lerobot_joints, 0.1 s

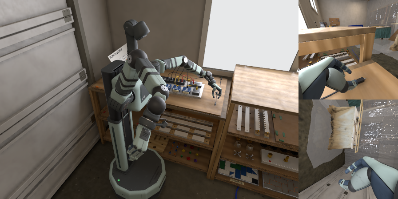R joints 158 -6 -35 99 41 -38 -17, 354 -530 418, -55 -32 -77, 51 -86 0, 11, tips 13 22 104, 13 56 105, 6 37 62, -8 34 55. L joints 90 68 28 50 -38 -45 -16, 505 500 64, 9 -69 -72, -99 -13 0, 12, tips 13 -22 104, 13 -57 105, 5 -36 62, -9 -34 56. Torso joints 731. Base. Camera 641 -902 996, -39 71 -58, 89 46 -3
{"right_j1.pos": 158.2, "right_j2.pos": -6.2, "right_j3.pos": -35.1, "right_j4.pos": 98.7, "right_j5.pos": 41.2, "right_j6.pos": -38.3, "right_j7.pos": -16.9, "right_grip.pos": 14, "right_thumb_x.pos": 12.8, "right_thumb_y.pos": 22.4, "right_thumb_z.pos": 104.4, "right_index_x.pos": 12.8, "right_index_y.pos": 56.0, "right_index_z.pos": 105.2, "right_middle_x.pos": 5.7, "right_middle_y.pos": 36.6, "right_middle_z.pos": 62.0, "right_ring_x.pos": -8.1, "right_ring_y.pos": 33.7, "right_ring_z.pos": 55.4, "left_j1.pos": 89.6, "left_j2.pos": 67.9, "left_j3.pos": 28.1, "left_j4.pos": 50.3, "left_j5.pos": -38.4, "left_j6.pos": -44.6, "left_j7.pos": -15.9, "left_grip.pos": 14, "left_thumb_x.pos": 12.8, "left_thumb_y.pos": -22.2, "left_thumb_z.pos": 104.3, "left_index_x.pos": 12.8, "left_index_y.pos": -56.6, "left_index_z.pos": 105.2, "left_middle_x.pos": 5.1, "left_middle_y.pos": -36.4, "left_middle_z.pos": 62.1, "left_ring_x.pos": -8.5, "left_ring_y.pos": -33.9, "left_ring_z.pos": 55.6, "t1.pos": 730.6, "forward.pos": 0.0, "left.pos": 0.0, "turn_left.pos": 0.0}

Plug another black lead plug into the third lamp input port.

{"right_j1.pos": 158.2, "right_j2.pos": -6.2, "right_j3.pos": -35.0, "right_j4.pos": 98.7, "right_j5.pos": 41.2, "right_j6.pos": -38.2, "right_j7.pos": -16.8, "right_grip.pos": 14, "right_thumb_x.pos": 12.6, "right_thumb_y.pos": 22.4, "right_thumb_z.pos": 104.4, "right_index_x.pos": 12.8, "right_index_y.pos": 55.8, "right_index_z.pos": 105.2, "right_middle_x.pos": 5.7, "right_middle_y.pos": 36.6, "right_middle_z.pos": 62.2, "right_ring_x.pos": -8.1, "right_ring_y.pos": 33.7, "right_ring_z.pos": 55.5, "left_j1.pos": 86.0, "left_j2.pos": 66.4, "left_j3.pos": 30.4, "left_j4.pos": 50.0, "left_j5.pos": -38.6, "left_j6.pos": -42.6, "left_j7.pos": -16.1, "left_grip.pos": 15, "left_thumb_x.pos": 13.0, "left_thumb_y.pos": -22.2, "left_thumb_z.pos": 104.3, "left_index_x.pos": 12.6, "left_index_y.pos": -56.4, "left_index_z.pos": 105.1, "left_middle_x.pos": 4.8, "left_middle_y.pos": -36.5, "left_middle_z.pos": 61.5, "left_ring_x.pos": -8.5, "left_ring_y.pos": -34.3, "left_ring_z.pos": 55.6, "t1.pos": 730.6, "forward.pos": 0.0, "left.pos": -0.2, "turn_left.pos": 0.0}
